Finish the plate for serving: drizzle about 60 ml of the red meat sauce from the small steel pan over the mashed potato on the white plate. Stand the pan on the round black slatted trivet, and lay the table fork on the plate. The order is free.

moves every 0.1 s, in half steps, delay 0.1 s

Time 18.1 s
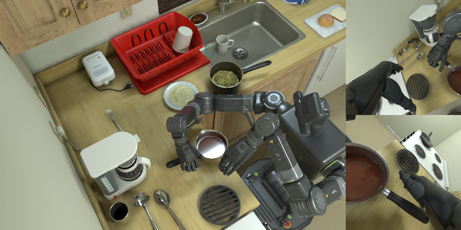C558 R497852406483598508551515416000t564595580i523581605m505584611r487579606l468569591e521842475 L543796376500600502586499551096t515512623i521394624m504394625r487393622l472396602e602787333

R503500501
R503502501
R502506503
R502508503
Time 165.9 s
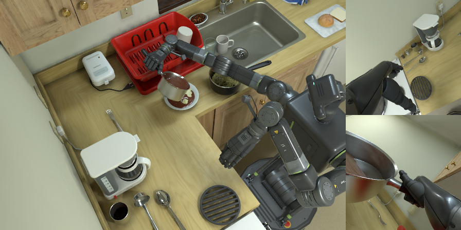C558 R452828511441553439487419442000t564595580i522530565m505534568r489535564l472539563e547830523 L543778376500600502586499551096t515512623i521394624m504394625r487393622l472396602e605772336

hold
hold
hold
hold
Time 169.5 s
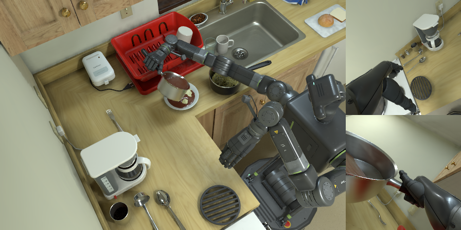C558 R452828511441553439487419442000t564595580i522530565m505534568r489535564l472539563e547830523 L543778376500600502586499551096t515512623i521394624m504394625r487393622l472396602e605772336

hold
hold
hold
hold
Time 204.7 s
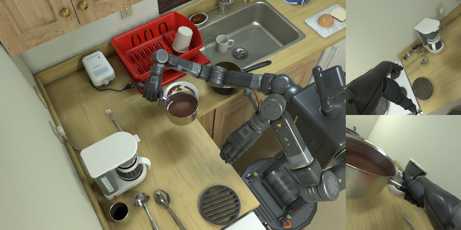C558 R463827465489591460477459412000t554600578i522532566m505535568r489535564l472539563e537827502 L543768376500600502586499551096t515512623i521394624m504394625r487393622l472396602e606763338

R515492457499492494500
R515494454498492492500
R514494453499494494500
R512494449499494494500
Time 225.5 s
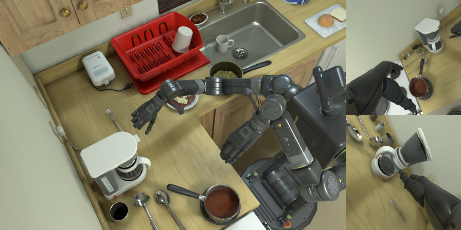C558 R448832447464591520431489429000t564595580i523581604m505584611r487578605l468568591e533829492 L543768376500600502586499551096t515512623i521394624m504394625r487393622l472396602e606763338

R446506535508516507500
R448508530508514507500
R450508526508514507500
R455510521507512505500
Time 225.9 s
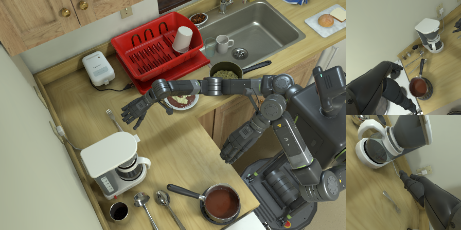C558 R437834453464589528425490435000t564595580i523581604m505584611r487578605l468568591e532827489 L543768376500600502586499551096t515512623i521394624m504394625r487393622l472396602e606763338

R458508519506512506500
R462508515506510506500
R466506513506510506500
R469504511505510504500
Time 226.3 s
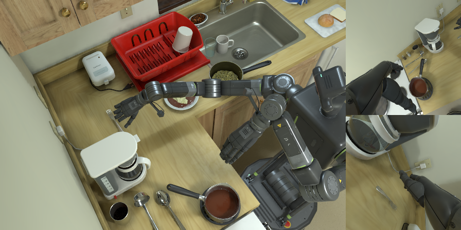C558 R427836458464586536419490442000t564595580i523581604m505584611r487578605l468568591e529822482 L543768376500600501586499551096t515512623i521394624m504394625r487393622l472396602e606763338

R475502509504508502500
R482502508504506502500
R488502507504504502500
R493500504502502503500
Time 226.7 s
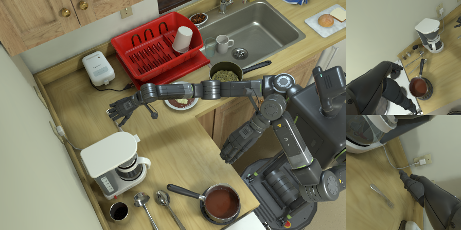C558 R421838461465585540416491446000t564595580i523581604m505584611r487578605l468568591e528818477 L543768376500600502586499551096t515512623i521394624m504394625r487393622l472396602e606763338

R497498502501502502500
hold
hold
hold
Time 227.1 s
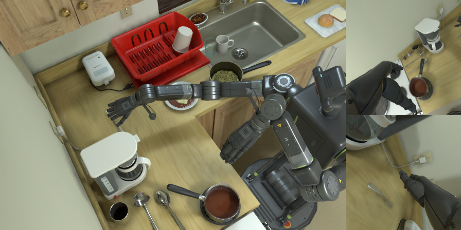C558 R420838461465584541416491447000t564595580i523581604m505584611r487578605l468568591e528817476 L543768376500600501586499551096t515512623i521394624m504394625r487393622l472396602e606763338

Ri500500501
Rt507491506i500502507m500496499
Rt512465523i497510516m499481492r500489496l501496499
Rt497434539i494519518m500468480r501473485l504485493
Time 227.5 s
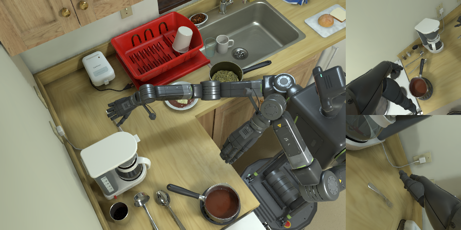C558 R420838461465584541416491447000t565594581i523581607m505583611r487578605l468568591e528818476 L543768376500600502586499551096t515512623i521394624m504394625r487393622l472396602e606763338

R504498500t460413539i493521511m501466470r503466473l508475482
Rt442425523i495513503m502478473r504475469l509475475
Rt456453506i498505500m501491483l507486479
Rt480478497m500497492l506496485
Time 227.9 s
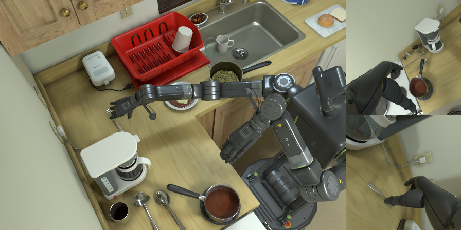C558 R420838461465584541416491447059t531501626i515605624m506545580r490543575l476541571e528818476 L543768376500600502586499551096t515512623i521394624m504394625r487393622l472396602e606763338

Rt491492497r500499494
Rr500499496l502500496
R503494498r500500498 L503500498
Rt498499500r500499499 L503504498
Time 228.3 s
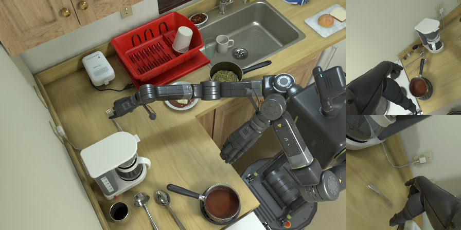C558 R420838461465584541416491447071t516489623i515606624m506543575r490541567l479539560e528818476 L543768376500600502586499551096t515512623i521394624m504394625r487393622l472396602e606763338

Rr500500499e497506499 L503510498e497512502
R503496501e496514500 L502516499e497518502
R503496501e494518501 L502522499e496522500
Re494516501 L502522499e496524500
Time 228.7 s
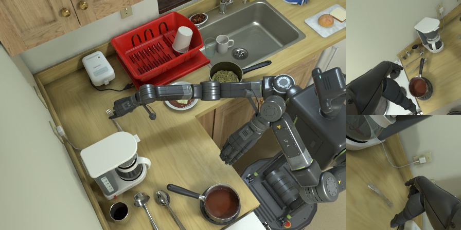C558 R420838461465584541416491447072t515488623i515606624m506543575r490540566l479539559e527820476 L543771376500600502586499551096t515512623i521394624m504394625r487393622l472396602e605766338

R504492500e493520500 L503530498e494528497
Re492524498 L503534498e494532497
Re490524499 L503536498e493534495
Re489526497 L503540498e493538495
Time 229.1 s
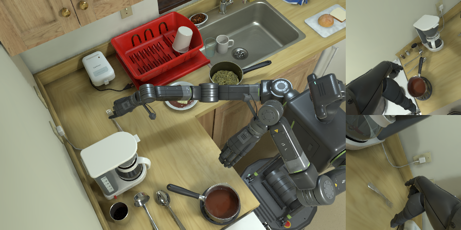C558 R420838461465584541416490447072t515488623i515606624m506543575r490540566l479539559e525825477 L543778376500600501586499551096t515512623i521394624m504394625r487393622l472396602e604773337

Re487528498 L504542500e493538495
Re487530498 L504544500e492542493
R504494500e486530496 L503544501502500499500e490542494
Re485530495 L502544499e492540493
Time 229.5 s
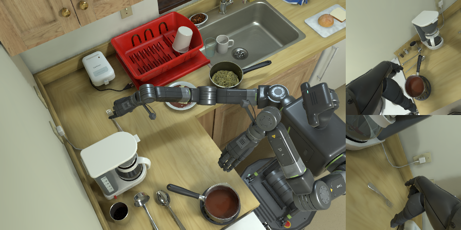C558 R420838461465584541416490447072t515488623i515606624m506543575r490540566l479539559e523829476 L543787376500600501586499551096t515512623i521394624m504394625r487393622l472396602e603779335

Re487528494 L503544498e492540493
Re487526494 L504542500e492538493
Re486526492 L504540500e493536495
Re486526492 L504538500e494534494
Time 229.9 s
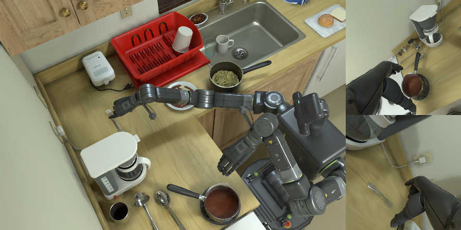C558 R420838461465584541416490447072t515488623i515606624m506543575r490540566l479539559e520835476 L543796376500600502586499551096t515512623i521394624m504394625r487393622l472396602e602787334

Re487522494 L504534500e493532495
R503496498e489518493 L504528500e494526497
R504498500e492518493 L506522499e494522497
R504500500e492516493 L506520499e494518497
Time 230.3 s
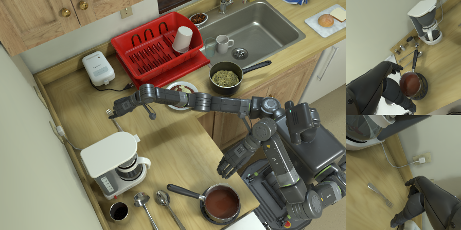C558 R420838461465584541416491447072t515488623i515606624m506543575r490540566l479539559e517841474 L543804376500600502586499551096t515512623i521394624m504394625r487393622l472396602e601795332

Re494510494 L505514501e495514499
R502500499 L505510501498500501500e494512501
Le498506501
L504500500
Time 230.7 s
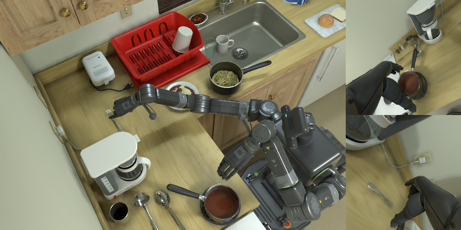C558 R420838461465584541416490447072t515488623i515606624m506543575r490540566l479539559e516842473 L543807376500600501586499551096t515512623i521394624m504394625r487393622l472396602e600797332

hold
hold
hold
hold
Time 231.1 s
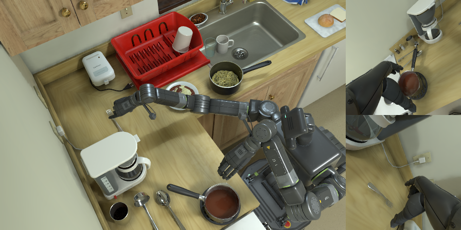C558 R420838461465584541416491447072t515488623i515606624m506543575r490540566l479539559e516843473 L544807376500600501586500551096t515512623i521394624m504394625r487393622l472396602e601797332

R502500496
R502502492501498502500
R500506484503494501500e498496501
R496510477503492498500e502488499
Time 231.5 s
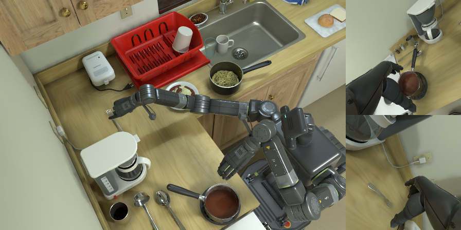C558 R420839460464584541416490446072t515488623i515606624m506543575r490540566l479539559e516843473 L543807376500600501586499551096t515512623i521394624m504394625r487393622l472396602e601797332

R493514472503492498500e500484496
R493518467503492498500e500486493
R492524470502492496500e501484495
R492526474502492496500e500482496
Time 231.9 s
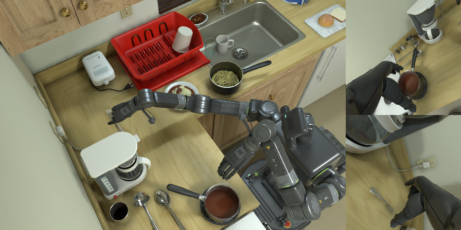C558 R418842455463583541419493442072t515488623i515606624m506543575r490540566l479539559e516841473 L543807376500600501586499551096t515512623i521394624m504394625r487393622l472396602e601797332

R491530480502494496500e502482496
R490530490502496496500e502480496
R488528500500498496500e503480494
R490526510e500482496
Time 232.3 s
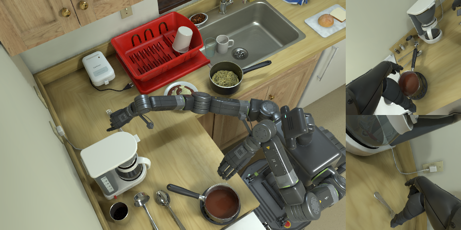C558 R415849451464584542421498438072t515488623i515606624m506543575r490540566l479539559e516836472 L543807376500600501586499551096t515512623i521394624m504394625r487393622l472396602e601797332

R489522518497504499500e501482497
R490514527498506501500e504482500
R491510533498508501500e505486497
R490504535498508504500e503488501
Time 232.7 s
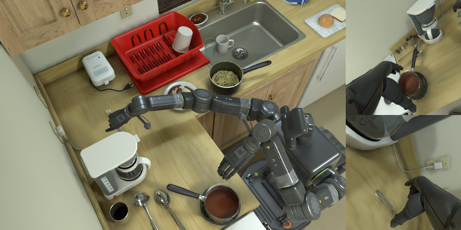C558 R412854456467584542420498440072t515488623i515606624m506543575r490540566l479539559e517832473 L543807376500600501586499551096t515512623i521394624m504394625r487393622l472396602e601797332

R491498533498508504500e502490496
R495496531498508504500e503492498
R496494525499506503500e500496493
R498490517499504503500e501494495
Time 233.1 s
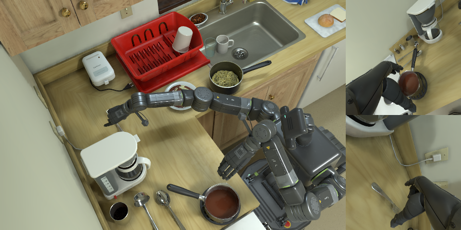C558 R410854462467585542416495445072t515488623i515606624m506543575r490540566l479539559e518830473 L543807376500600501586499551096t515512623i521394624m504394625r487393622l472396602e601797332

R503496510501502502500e501502497 Le499500498
R504494502
hold
R507504500500500500500
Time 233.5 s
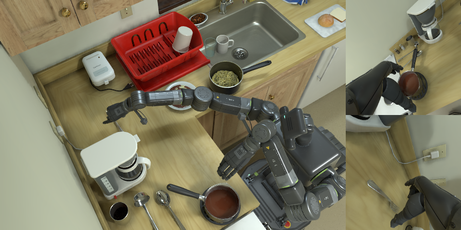C558 R409853464467584543416494446072t515488623i515606624m506543575r490540566l479539559e518830473 L544807376500600501586500551096t515512623i521394624m504394625r487393622l472396602e601797332

hold
Rt500501500i500499500
Rt500506502i500494502
Rt500511501i500489501
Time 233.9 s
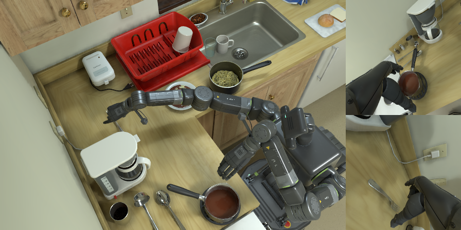C558 R409854464467584543416494446071t515488623i515605624m506543575r490540566l479539559e518830474 L543807376500600501586499551096t515512623i521394624m504394625r487393622l472396602e601797332

Rt500514501i500485499
Rt500512498i500488496
Rt500509493i500489489
R505498497t500510487i501488484
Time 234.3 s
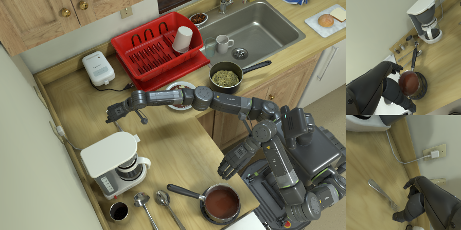C558 R409854465467584543416494446047t515504624i515588623m506543575r490540566l479539559e518830474 L543807376500600501586499551096t515512623i521394624m504394625r487393622l472396602e601797332

Rt501510485i501489487
Rt501510488i501490493
Rt501512493i501491498
Rt501510497i501495499
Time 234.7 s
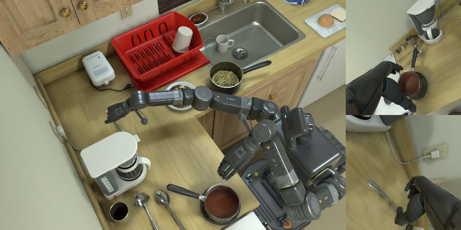C558 R409854464467584543416494446027t517517608i516573608m506543575r490540566l479539559e518830474 L543807376500600501586499551096t515512623i521394624m504394625r487393622l472396602e601797332

Rt500504499i500495500
Ri500497500
Rt500499500
Rt500502500
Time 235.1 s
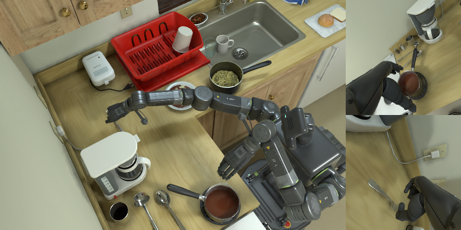C558 R409854464467584543416494446018t517523606i517568608m506543575r490540566l479539559e518830474 L543807376500600501586499551096t515512623i521394624m504394625r487393622l472396602e601797332

Rt500504500
Rt500501500i500499500
Rt500503499i501495498m500500498r500500499l500500499
Rt500502500i500499500m501500500r500499500l500500501
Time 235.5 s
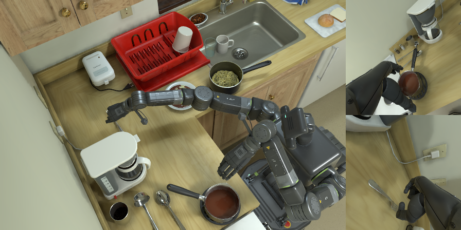C558 R409854464467584543416494446015t517525606i517567608m506543574r490540566l479539559e518830474 L543807376500600501586499551096t515512623i521394624m504394625r487393622l472396602e601797332

R504498500t501503499i501497499m500500499r500500499l500500499
R504500500t501501501i500502501m500501501r500500501l500500501
R503502498
R504502500t500499501
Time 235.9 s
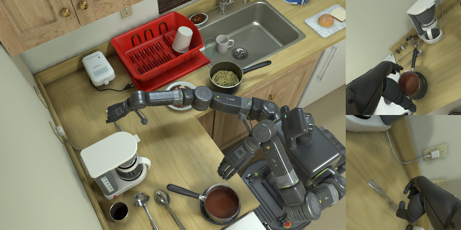C558 R409854464467584542416494446011t518528606i518565607m506543574r490540566l479539559e518830474 L543807376500600501586499551096t515512623i521394624m504394625r487393622l472396602e601797332

R504502500
R504504500r500500499
R503504498
R503506498
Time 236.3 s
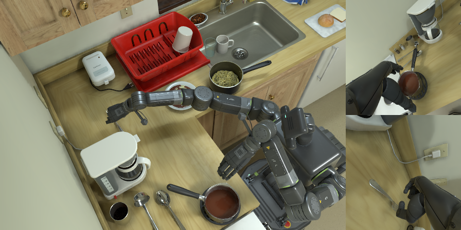C558 R409856464467584542416494446013t518527607i518567608m506544574r490540566l479539560e518831474 L543807376500600501586499551096t515512623i521394624m504394625r487393622l472396602e601797332

R503506498
R504508500
R504508500
R504508500
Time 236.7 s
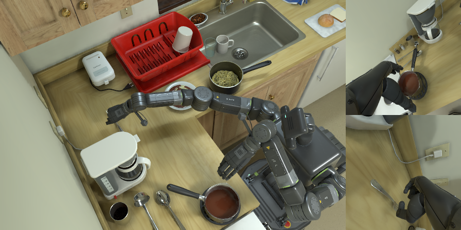C558 R409857464467584542416494446013t518527607i518567608m506544574r490540566l479539560e517832475 L543807376500600501586499551096t515512623i521394624m504394625r487393622l472396602e601797332

R504508500
R504508500
R504508500
R503506498
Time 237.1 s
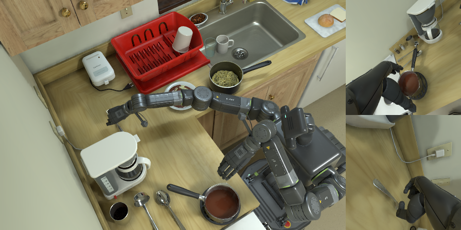C558 R409860464467584543416494446013t518527607i518567608m506544574r490540566l479539560e517833476 L543807376500600501586499551096t515512623i521394624m504394625r487393622l472396602e601797332

R503506498
R503506498
R503508498
R503508498
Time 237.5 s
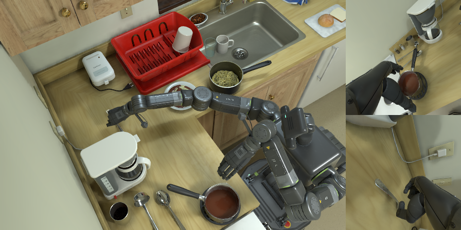C558 R408862464467584543416494446013t518527607i518567608m506544574r490540566l479539560e517834476 L543807376500600501586499551096t515512623i521394624m504394625r487393622l472396602e601797332

R503506498
R504504500
R504504500
R504504500
